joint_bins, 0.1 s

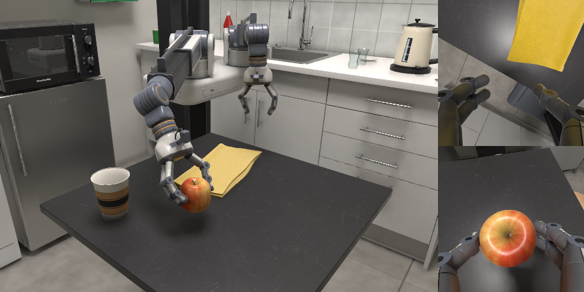R joints 55 86 232 33 -60 32, 578 -728 90, 64 -9 -76, -13 -99 1, 66, tips 0 -45 145, 12 37 146, -12 38 146. L joints -49 97 164 -4 -94 76, 448 -270 155, 8 0 -100, -89 -45 -7, 60, tips 0 40 145, 12 -38 146, -12 -38 146. Torso joints 558. Camera 1082 -1249 518, -58 71 -39, 77 64 1

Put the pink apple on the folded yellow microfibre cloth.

128 128 115 130 123 120 103 128 128 128 128 128 128 128 128 128 128 128 128 128 128 128 123 128 128 128 128 128 128 128 128 128 128
